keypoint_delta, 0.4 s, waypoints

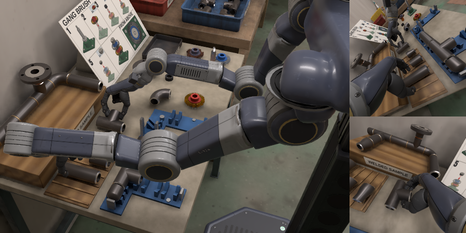R -182 847 886, -14 92 -35, -94 -1 35, 32, tips 15 24 124, 23 70 125, 5 71 125, -10 43 56, -22 42 51. L -265 796 631, 0 100 -1, -32 -1 -95, 48, tips 15 -15 124, 23 -78 125, 6 -78 125, -10 -41 66, -22 -39 60. Base. Camera 880, 2 69 72, 100 -2 0

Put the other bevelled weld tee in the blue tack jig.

R488487471502513549530513538t503525492i499487497m500487496r500500500l501499501 L500500500501500504498500496t500500500i500500500m500500500r500500499l500500500 B500500500
